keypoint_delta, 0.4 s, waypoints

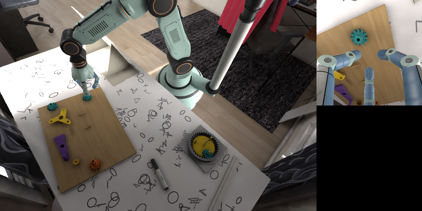R -277 650 557, 1 100 0, 94 -1 -34, 35, tips 0 -26 147, 22 13 146, -22 13 146. Base. Camera 753, 7 80 59, 100 -9 0

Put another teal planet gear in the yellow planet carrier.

R471533514502500499494500503t500500500i499500500m500500500 B500500500
